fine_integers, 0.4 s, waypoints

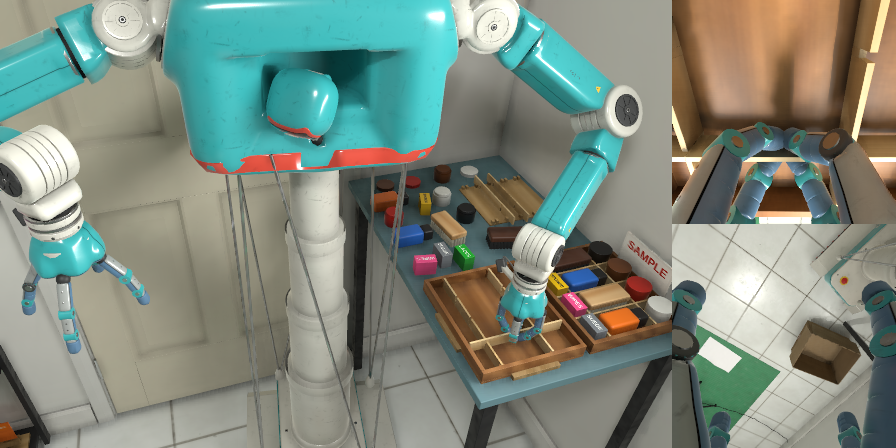R 354 -333 330, 0 0 -100, 0 100 0, 126, tips 0 -73 123, 72 0 123, 0 72 123, -72 0 123. L 227 368 26, 4 -1 -100, -82 58 -3, 3, tips 0 7 122, 7 0 122, 0 -9 122, -9 0 123. Base. Camera 918 -69 864, -79 10 -61, 12 99 0
35435,-33282,32966,74,-31371,47,12610,0,-7259,12320,7241,0,12326,0,7240,12327,-7240,0,12327,22681,36832,2645,-14338,27625,-329,267,0,690,12240,740,0,12224,0,-917,12201,-885,0,12262,0,0,0

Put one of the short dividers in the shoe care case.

35447,-33281,32961,75,-31371,45,12610,0,-7253,12323,7235,0,12329,0,7235,12329,-7235,0,12329,22712,36840,2080,-14352,27666,-90,0,-50,-204,11701,-359,150,11577,-150,85,11651,268,150,11619,-3,5,4
